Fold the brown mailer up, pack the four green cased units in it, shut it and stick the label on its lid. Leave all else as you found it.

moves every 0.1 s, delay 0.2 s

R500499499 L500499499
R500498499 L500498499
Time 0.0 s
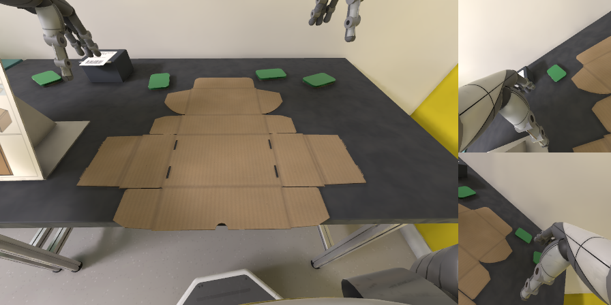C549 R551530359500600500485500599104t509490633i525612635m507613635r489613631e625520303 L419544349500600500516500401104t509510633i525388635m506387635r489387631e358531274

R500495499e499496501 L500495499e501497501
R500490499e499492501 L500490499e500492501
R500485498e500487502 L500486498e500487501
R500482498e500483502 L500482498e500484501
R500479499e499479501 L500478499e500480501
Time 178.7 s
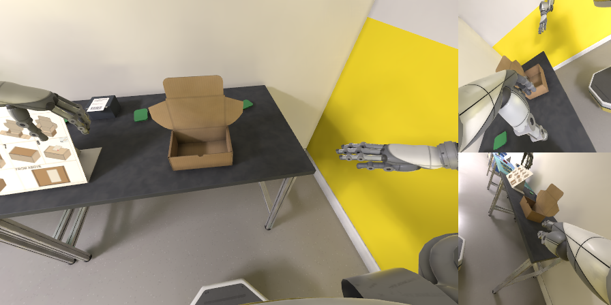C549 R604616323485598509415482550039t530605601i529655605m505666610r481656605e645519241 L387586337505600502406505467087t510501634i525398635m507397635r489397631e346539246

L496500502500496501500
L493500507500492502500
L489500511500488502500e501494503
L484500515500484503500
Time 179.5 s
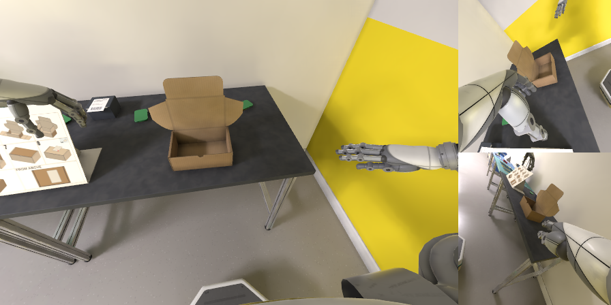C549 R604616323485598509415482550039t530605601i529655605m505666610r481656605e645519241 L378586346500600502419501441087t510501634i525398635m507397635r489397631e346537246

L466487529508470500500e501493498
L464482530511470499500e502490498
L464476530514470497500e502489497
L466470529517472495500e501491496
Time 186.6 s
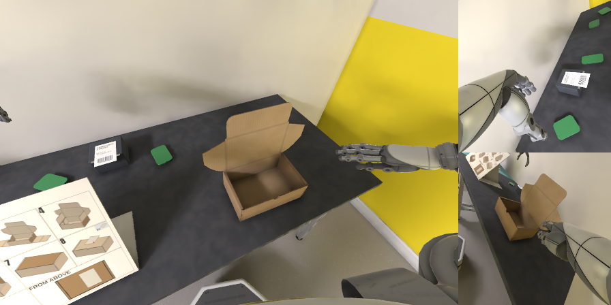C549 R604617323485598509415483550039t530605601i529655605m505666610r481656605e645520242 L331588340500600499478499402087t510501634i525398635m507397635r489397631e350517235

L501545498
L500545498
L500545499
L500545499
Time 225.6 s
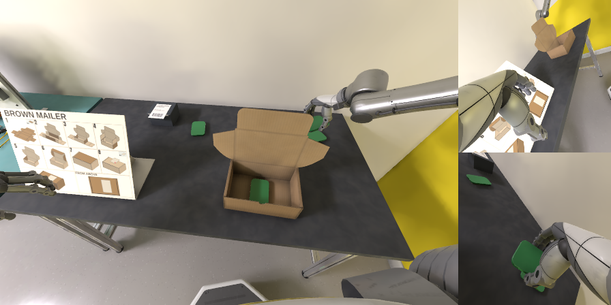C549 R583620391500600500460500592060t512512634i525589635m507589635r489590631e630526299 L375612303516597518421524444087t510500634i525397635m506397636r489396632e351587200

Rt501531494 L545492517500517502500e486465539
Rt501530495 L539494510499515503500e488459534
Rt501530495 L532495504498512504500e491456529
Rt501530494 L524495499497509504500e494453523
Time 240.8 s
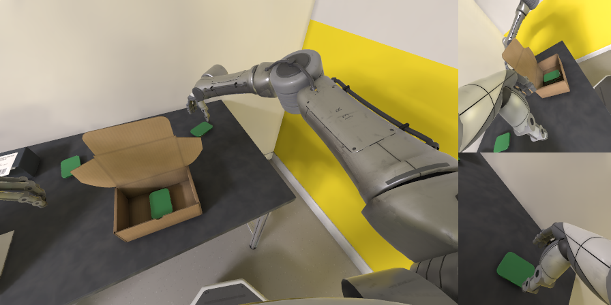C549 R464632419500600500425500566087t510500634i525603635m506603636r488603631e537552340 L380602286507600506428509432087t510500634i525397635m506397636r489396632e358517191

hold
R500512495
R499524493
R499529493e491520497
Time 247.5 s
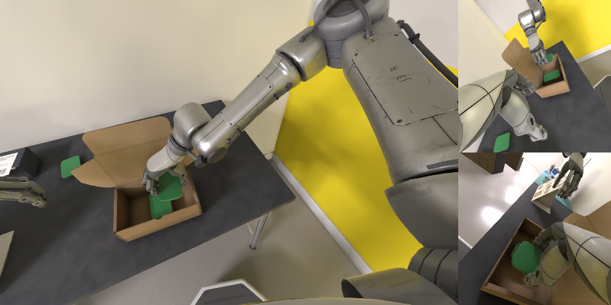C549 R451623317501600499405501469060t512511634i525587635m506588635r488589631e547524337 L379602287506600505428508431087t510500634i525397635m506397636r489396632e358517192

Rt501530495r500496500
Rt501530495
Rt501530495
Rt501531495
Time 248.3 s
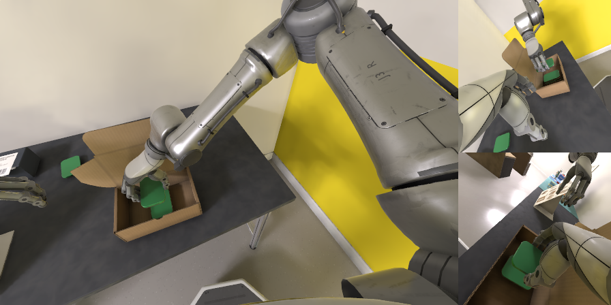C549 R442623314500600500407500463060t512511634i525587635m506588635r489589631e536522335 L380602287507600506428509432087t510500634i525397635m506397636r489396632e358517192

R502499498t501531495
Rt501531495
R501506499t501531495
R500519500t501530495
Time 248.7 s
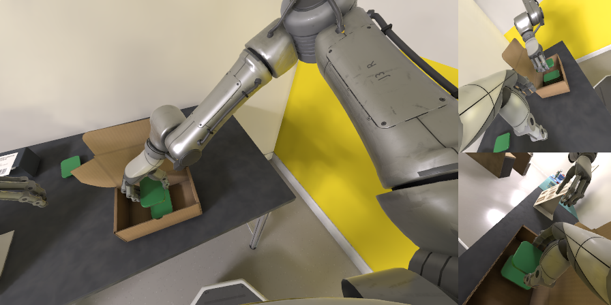C549 R441623314500600500407500463060t512511634i525587635m506588635r489589631e536522335 L380602287507600506428509432087t510500634i525397635m506397636r489396632e358517192

R500528500t501530495
R500530501t501531495
R500526501t501531495
R500521500t501531495
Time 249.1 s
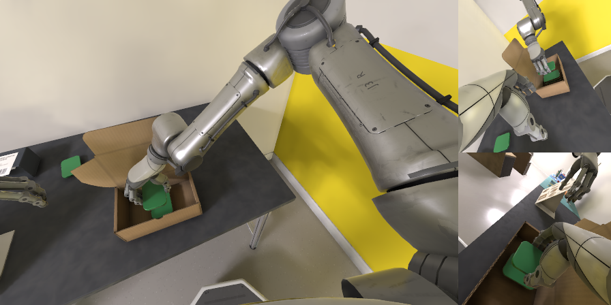C549 R441630315501600500407501463060t512511634i525587635m506588635r489589631e535529337 L380602287507600506428509431087t510500634i525397635m506397636r489396632e358517192

R501516499t501530495
R502514499t501530495
R502509499t501531495
R501504499t501531495
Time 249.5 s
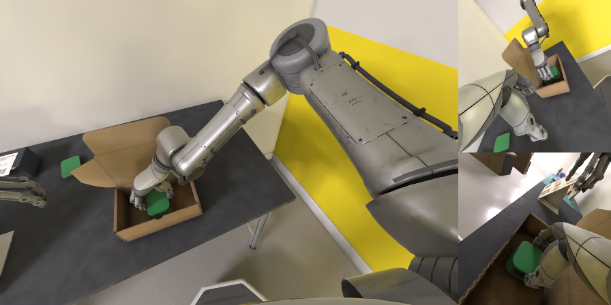C549 R441640315501600500407501463060t512511634i525587635m506588635r489589631e535540339 L380602287507600506428509432087t510500634i525397635m506397636r489396632e358517192

Rt501531495
Rt501530495
Rt501530495
Rt501531495
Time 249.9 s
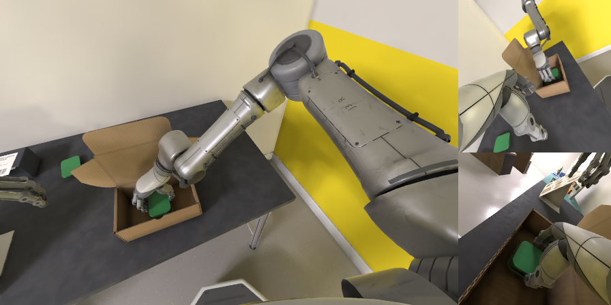C549 R441643315500600500407500463060t512511634i525587635m506588635r489589631e535543339 L380602287507600506428509432087t510500634i525397635m506397636r489396632e358517192

Rt501531495
R503498499t501531495
Rt501530495
Rt501530495
Rt501531495
Rt501531495
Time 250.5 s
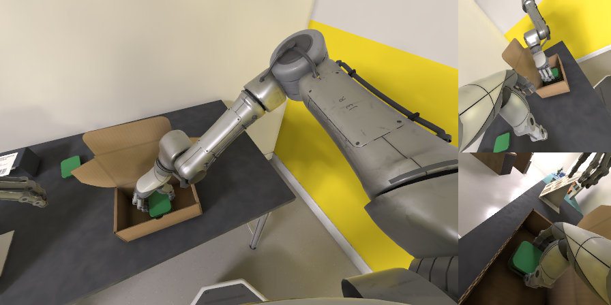C549 R441643315500600500407500463060t512511634i525587635m506588635r489589631e536543339 L380602287507600506428509432087t510500634i525397635m506397636r489396632e358517192

R501499499t500523497i499487498m500493499r500497500 L499500503
Rt500508500i500495500m500498500r500499500 L488503522500501501500
Rt500499500i500501500m500501500r500501500 L477508543499502501500
L471511555499503502500
R501498500i500501500m500501500r500501500 L469511556499503502500
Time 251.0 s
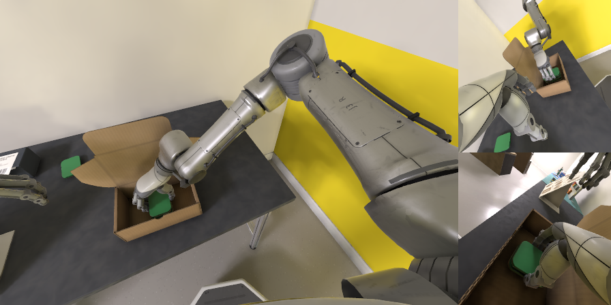C548 R441642316500600500407500463061t512510634i525588635m507588635r489589631e535543340 L377603291506600506427508432087t510500634i525397635m506397636r489396632e356519196

R502489498t500500499i500501500m500501500r500501500 L469509555499503502500
R503478496t500498500i500503500m500503500r500503500e498476497 L471508554500503503500
R504466495t499495500i500507500m500507500r500507500e497462494 L471509555500503503500
R507459496500501500500t499493500i500509500m500509500r500509500e501455492 L470509556500502503500e498526563
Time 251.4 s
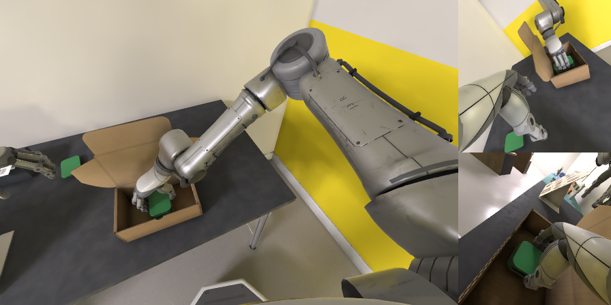C549 R441641315500600500407500463065t512508634i525590636m507590636r489590631e536542339 L364608313506600503424506435087t510500634i525397635m506397636r489396632e348528218

R515462501500503500500t499492500i500510500m500510500r500511500 L470510555499502503500e504525565
R525470506499505501500t499495500r500507500 L470509555500503503500
R537481511499507501500 L471511555500503503500
R546490515500509501500 L474514551500502503500
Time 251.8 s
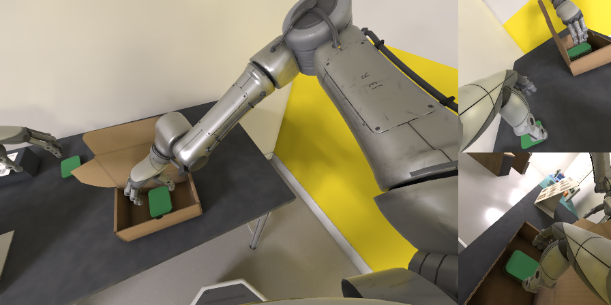C549 R444626315500600501406500465081t511502634i525599636m507599636r489600632e540527337 L351612337504600501421503438087t510500634i525397635m506397636r489396632e347539244

R552496518500511501500 L481524537500501504500
R552498519499511501500 L489534521500501503500
R552497518500511501500 L495534508
R552497518500511501500 L498528500
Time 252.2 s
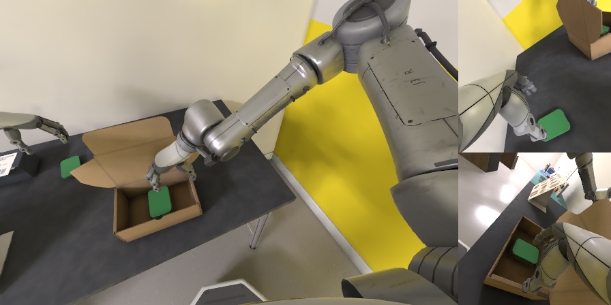C549 R461620321498600501403498477087t510499634i525602636m507602636r489604632e564529338 L340620356502600500419501441087t510500634i525397635m506397636r489396632e354554270

R552498518500511501500 L500515498
R552498519500511501500
R553498520500511501500e544492477
R553498520499511501500e542489474
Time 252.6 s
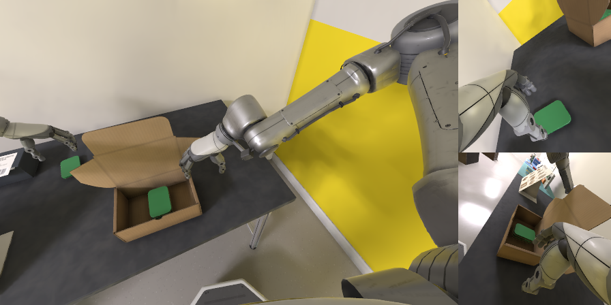C549 R483619330495600501400496494087t510499634i525602636m507603636r489604632e590532333 L338632359501600500419501442087t510500634i525397635m506397636r489396632e359564277

R552497520500511501500e539489472
R551497519500511501500e536489471
R551497520500511501500
R552498520500511501500
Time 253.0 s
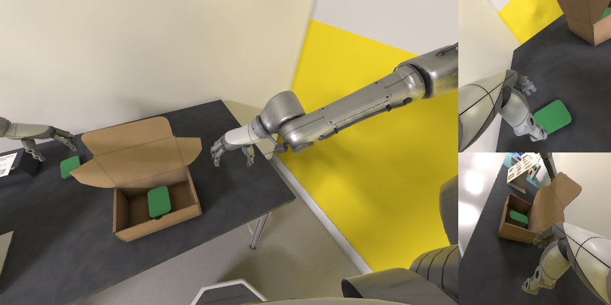C549 R505618339493600502401493510087t510499634i525602636m507602636r489604632e610529321 L337632359501600500419500442087t510500634i525397635m506397636r489396632e358564277

R553498520500511501500
R552497520500511501500
R552497520500511501500e516487475
R548497519500510500500e517497477
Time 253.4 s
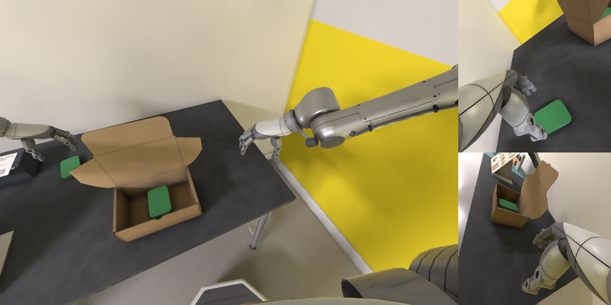C549 R526617348491600503404490526087t510499634i525602636m507603636r489604632e623525307 L337632359500600500419500442087t510500634i525397635m506397636r489396632e358564277

R531498511500507500500
hold
hold
hold
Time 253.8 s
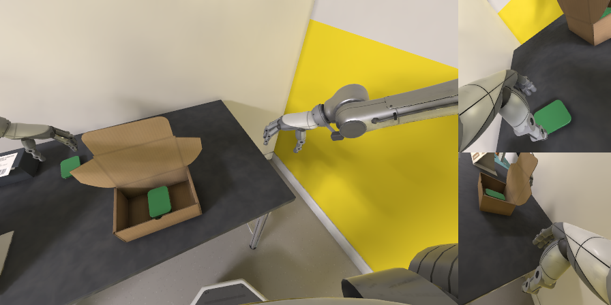C549 R544616356489599504409488539087t510499634i525602636m507603636r489604632e630523297 L337632359500600500419500442087t510500634i525397635m506397636r489396632e358564277

R500499499 L501499498
L501500498
L501511496
L500523495
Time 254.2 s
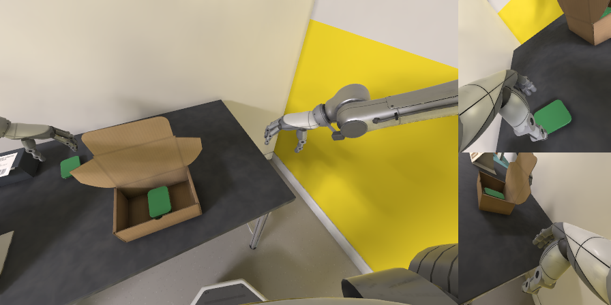C549 R545616356490599504409489539087t510499634i525602636m507603636r489604632e631523297 L337632359500600500419500442087t510500634i525397635m506397636r489396632e358564277

L499528496500501501500
L500526497
R500500499 L501522497
L501518496500500500500
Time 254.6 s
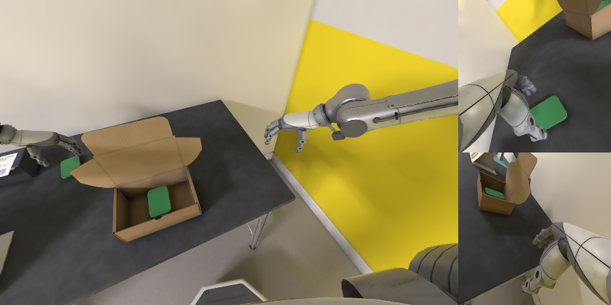C549 R545616356490599504409489539087t510499634i525602636m507603636r489604632e631523297 L336640358500600500418500442087t510500634i525397635m506397636r489396632e361571279

L502514497
L504512499e513517508
L502508499e503503502
Le500499500
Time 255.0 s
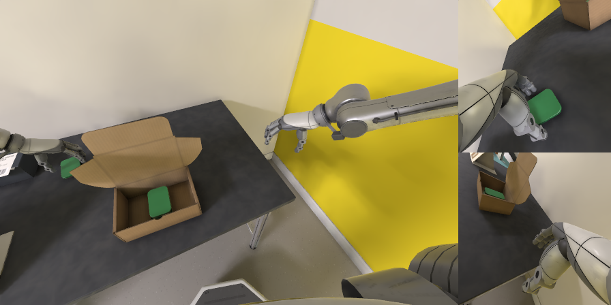C549 R545616356490599504409489539087t510499634i525602636m507603636r489604632e631523297 L336649358501600500418501443087t510500634i525397635m506397636r489396632e367581283

L500500496e500500499
hold
hold
Lt500497500i500504500m500503500r500502500
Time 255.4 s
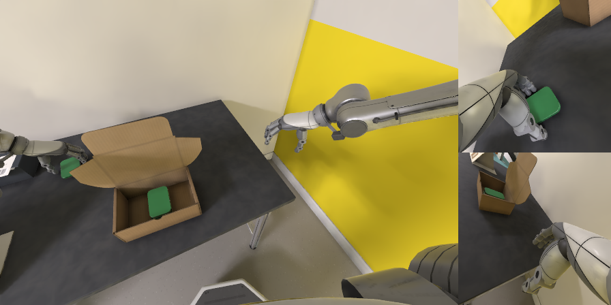C549 R545616356490599504409489539087t510499634i525602636m507603636r489604632e631523297 L336651358500600500418500443087t510500634i525397635m506397636r489396632e368582283

Lt501494500i500507500m500507500r500506500
Lt501491500i500510500m500510500r500509500
Lt502490500i500511500m500512500r500511500
Lt502489500i500511500m500512500r500511500
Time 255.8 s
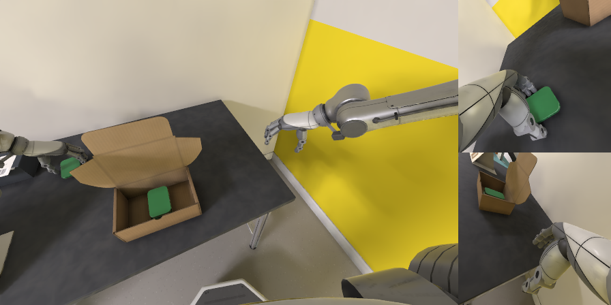C549 R545616356490599504409489539087t510499634i525602636m507603636r489604632e630523297 L336651358500600500418500443076t511495634i525404635m506402635r489402632e367582283

Lt501495500i500501500m500507500r500507500
Lt500493500i500503500m500499500
Lt501481498i499509499m500501499
Lt502471496i499516499m500505499r500503499
Lt502472496r500504499
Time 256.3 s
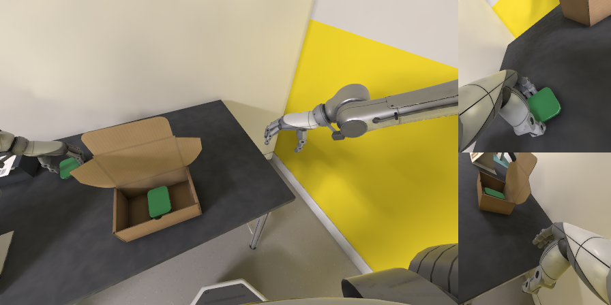C549 R545616356490599504409489539087t510499634i525602636m507603636r489604632e630523297 L336651358500600500418500443063t512490634i525410635m506410635r489410632e367582283

Lt502470495i499519498m500510499
Lt502470495
Lt502470495
Lt502470495
Lt502470495m500508499
Lt502470495
Lt502470495
Lt502470495
Lt502470495
Lt502470495
L503497498t501470495
L503494498t501470495e504505503
L501488497t501470494e494489498
L501478496t501470494e480467490
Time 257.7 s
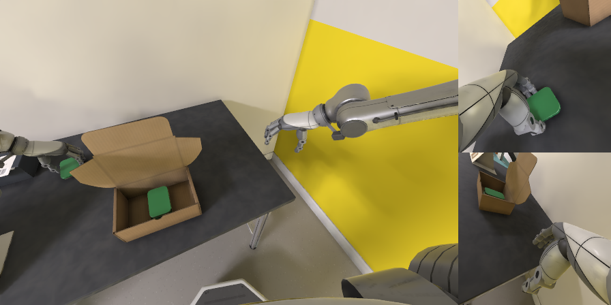C549 R545616356490599504409489539087t510499634i525602636m507603636r489604632e631523297 L336651358500600500418500443061t512488634i525412636m506411635r489410631e368582283

L503464497t501470494e476456485
L504454497t501470495
L507452498t501470495
L513456499500501500500t501470495
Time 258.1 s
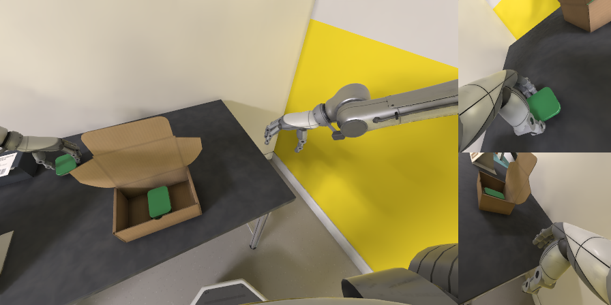C549 R545616356490599504409489539087t510499634i525602636m507603636r489604632e631522297 L336644358500600500418500443060t512488634i525412636m506411635r489410631e361571279

L523464500500502499500t501470495
L534473500500503499500t501470495
L546482499500505499500t501470495
L556488500500506499500t501470495
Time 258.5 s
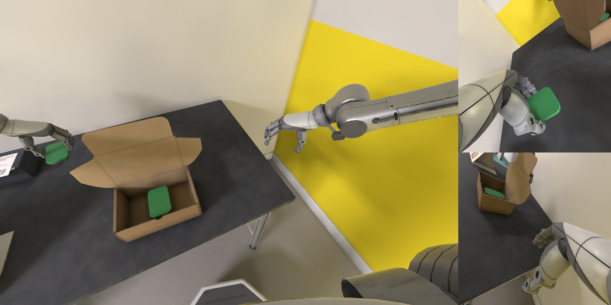C549 R545617356490599504409489539087t510499634i525602636m507603636r489604632e631523297 L341626358499600500417500444061t512488634i525412636m506411635r489410631e355555273

L562493501500506499500t501470495
L564495501500507499500t501470495e504487506
L564495501500507499500t501470495
L564495501500507499500t501470495
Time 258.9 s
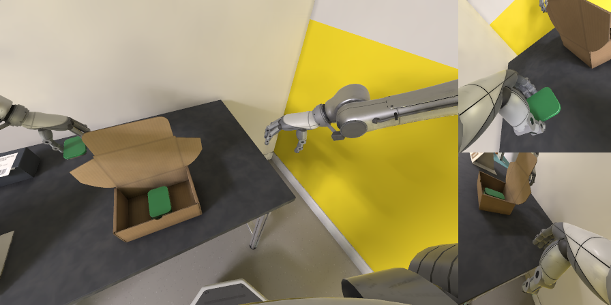C549 R545617356490599504409489539087t510499634i525602636m507603636r489604632e631523297 L366621359499600500413500451061t512488634i525412636m506411635r489410631e354544269

L550496500500505499500t501470495
L525497499t501470495
Lt501470495
Lt501470495
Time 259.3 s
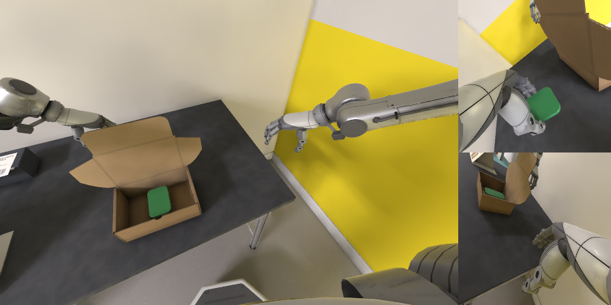C549 R545616356490599504409489539087t510499634i525602636m507603636r489604632e630522297 L388619360499600500409500459061t512488634i525412636m506411635r489410631e355541272

Lt501470495
Lt501470494
Lt501470494 B499500501
Lt501470495 B492501507
